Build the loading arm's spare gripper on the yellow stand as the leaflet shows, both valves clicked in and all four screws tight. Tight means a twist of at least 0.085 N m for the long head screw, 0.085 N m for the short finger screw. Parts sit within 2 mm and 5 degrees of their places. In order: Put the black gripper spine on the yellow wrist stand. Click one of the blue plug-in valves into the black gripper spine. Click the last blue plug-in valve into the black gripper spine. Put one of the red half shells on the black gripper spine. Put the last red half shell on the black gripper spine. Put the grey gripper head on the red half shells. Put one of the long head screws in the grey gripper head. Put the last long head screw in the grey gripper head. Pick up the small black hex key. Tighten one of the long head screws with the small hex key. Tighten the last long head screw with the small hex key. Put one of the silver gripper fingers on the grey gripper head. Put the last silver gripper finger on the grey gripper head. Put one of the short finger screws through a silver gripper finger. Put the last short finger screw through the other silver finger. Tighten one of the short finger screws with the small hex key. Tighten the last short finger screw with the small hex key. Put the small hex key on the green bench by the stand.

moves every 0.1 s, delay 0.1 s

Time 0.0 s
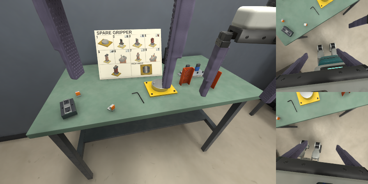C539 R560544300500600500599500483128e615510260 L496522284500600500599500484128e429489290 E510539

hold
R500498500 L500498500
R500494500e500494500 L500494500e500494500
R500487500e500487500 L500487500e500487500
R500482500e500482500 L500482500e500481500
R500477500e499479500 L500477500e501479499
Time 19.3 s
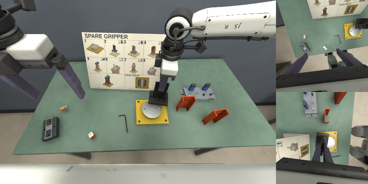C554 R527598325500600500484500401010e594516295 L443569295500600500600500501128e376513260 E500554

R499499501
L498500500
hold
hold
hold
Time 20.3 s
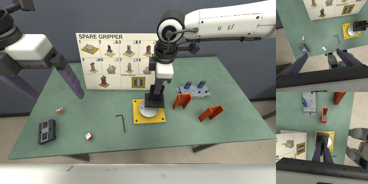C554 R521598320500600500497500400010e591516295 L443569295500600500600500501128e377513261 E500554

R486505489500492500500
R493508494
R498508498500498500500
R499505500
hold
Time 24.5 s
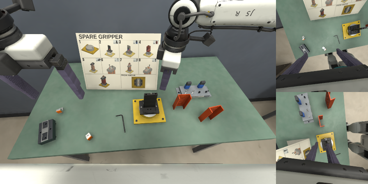C554 R531591325501600500467500405037e596513293 L443569295500600500600500501128e377513261 E500554

R542517525500531500503
R541518524501530499500
R540518524501530499500
R539517524501530500500
R537517524501530500504
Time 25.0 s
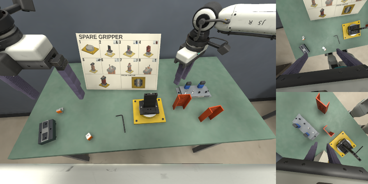C554 R553600339501600499421500439040e605517288 L443569295500600500600500501128e377513261 E500554

R537517524501530499500
R536516524500529499500
R529516520500524500500
R520517514501517500500
R511517508501510499500
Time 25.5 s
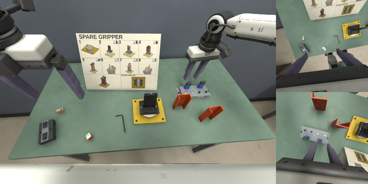C554 R571609351500600499401500486044e607523288 L443569295500600500600500501128e377513261 E500554

R504515504501504499505
R501508502
R500503500
hold
R500500500500500500505
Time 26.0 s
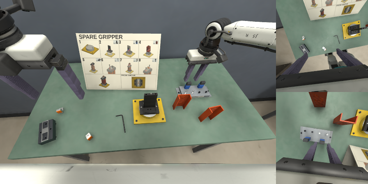C554 R573614353501600500400501492048e607526289 L443569295500600500600500501128e377513261 E500554

R500500500500500500497
hold
hold
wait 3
R500509501
R501518501500499501500
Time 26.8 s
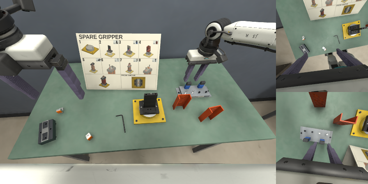C554 R573614353501600500400501492046e607526288 L443569295500600500600500501128e377513261 E500554

R501520500
R500515500
R499508500
R500503500
hold
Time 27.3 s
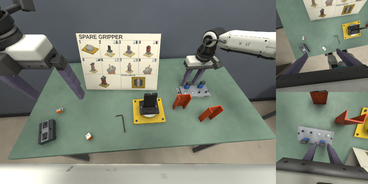C554 R573622353500600500400500491046e606531289 L443569295500600500600500501128e377513261 E500554

R500500500500500500460
R500500500500500500460
R500500500500500500460
hold
R500500500500500500470
hold
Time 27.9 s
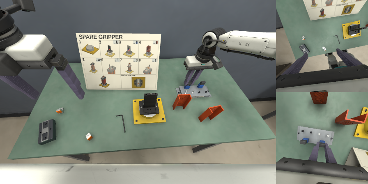C554 R573623353500600500400500491023e606531289 L443569295500600500600500501128e377513261 E500554

R500498500
R500491500
R500483501e501490499
R500482500e501488499
R500486500
R501492500
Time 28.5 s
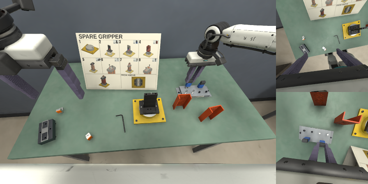C554 R573617353500600500400500491023e607527289 L443569295500600500600500501128e377513261 E500554

hold
hold
hold
R490495496
R479490491
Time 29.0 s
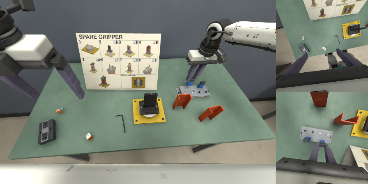C554 R573615353500600500400500491023e607526288 L443569295500600500600500501128e377513261 E500554

R469486488
R463486486
R460489485
R459493485
R459497484500501500500
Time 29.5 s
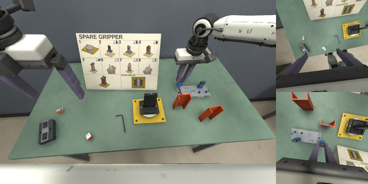C554 R554608345500600500400500491023e604522290 L443569295500600500600500501128e377513261 E500554

R460498482
R459498482e481494509
R458498483e479494509
R458500483e476497510
R459502483e474499510
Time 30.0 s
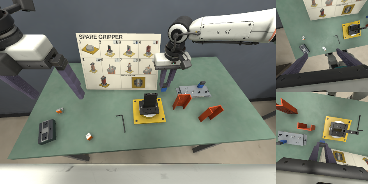C554 R532607336501600500400501492023e594519295 L443569295500600500600500501128e377513261 E500554

R461501484
R466499485
R478502481
R491506478
R498509482
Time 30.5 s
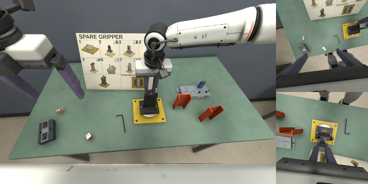C554 R515608326501600500400501492023e582519299 L443569295500600500600500501128e377513261 E500554

R501510489
R501507494
R500503498
hold
hold
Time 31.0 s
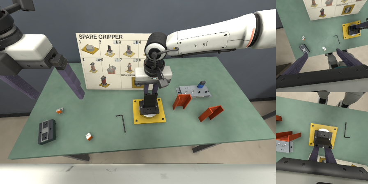C554 R515612322500600500400500492023e583520299 L443569295500600500600500501128e377513261 E500554

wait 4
R500501500500501500500
R500503499501501500500
R501505499
R501506499
R500506500
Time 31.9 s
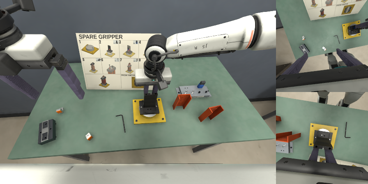C554 R516613321500600501400500493023e583520299 L443569295500600500600500501128e377513261 E500554

R500506500
R500500500
hold
hold
hold
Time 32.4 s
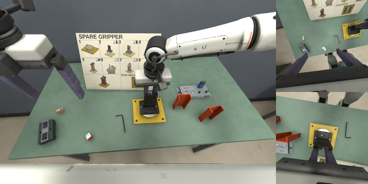C554 R515614321500600501400500493023e583521299 L443569295500600500600500501128e377513261 E500554

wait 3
R500500500
R500502500
R500503500
R500505500
R500507500
R500509499
